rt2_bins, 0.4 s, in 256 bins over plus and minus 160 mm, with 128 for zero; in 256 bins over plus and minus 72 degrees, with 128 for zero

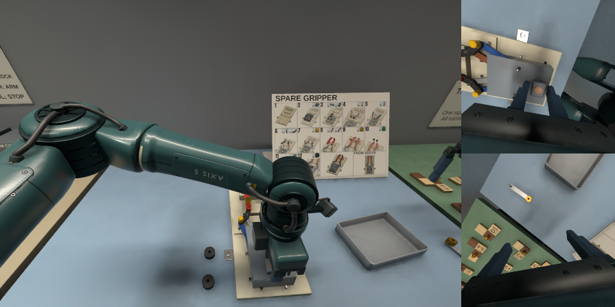R 425 -597 132, 0 0 -100, 57 82 0, 110. L 304 -100 60, -1 -1 -100, -100 -2 1, 35. Base. Camera 118 -5 443, 84 -5 -54, -6 -100 0

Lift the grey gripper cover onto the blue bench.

0 128 128 128 128 128 128 0 128 128 128 128 128 128 255 128 128 128
